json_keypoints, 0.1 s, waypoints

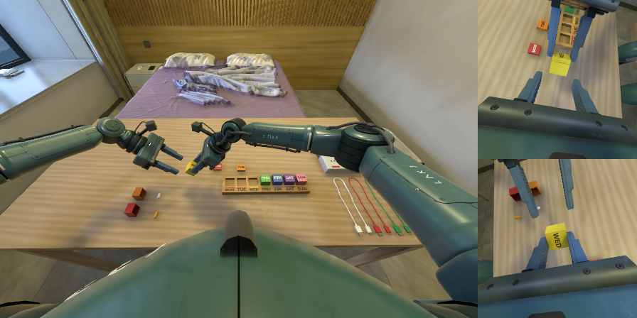R 471 152 112, -1 68 -74, 100 0 -2, 35. L 472 218 119, 0 -71 -70, -100 0 0, 54. Base. Head 0 48. Camera 108 0 549, 67 0 -74, 0 -100 0
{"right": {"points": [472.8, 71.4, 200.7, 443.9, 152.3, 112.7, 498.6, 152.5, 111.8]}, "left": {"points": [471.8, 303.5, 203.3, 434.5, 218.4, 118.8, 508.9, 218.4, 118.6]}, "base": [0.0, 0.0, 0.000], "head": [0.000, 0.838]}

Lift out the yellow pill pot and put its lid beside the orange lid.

{"right": {"points": [472.1, 79.8, 197.6, 461.3, 165.2, 113.3, 481.3, 165.1, 113.1]}, "left": {"points": [470.8, 304.3, 203.7, 433.8, 219.7, 118.5, 508.2, 219.9, 118.5]}, "base": [-0.4, -0.1, 0.000], "head": [0.001, 0.834]}
